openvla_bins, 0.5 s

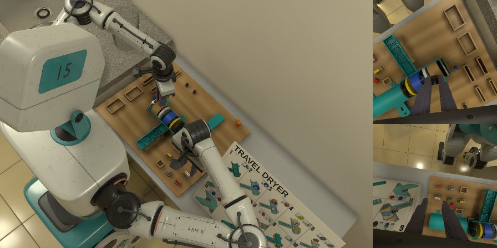R 8 141 1195, -7 45 89, -69 -67 29, 34. L -93 -88 1357, -8 45 89, -35 -85 40, 17. Base. Camera 1279, 7 -46 -89

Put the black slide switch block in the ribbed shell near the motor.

128 128 128 128 128 128 69 130 156 115 132 97 68 0 128 128 128
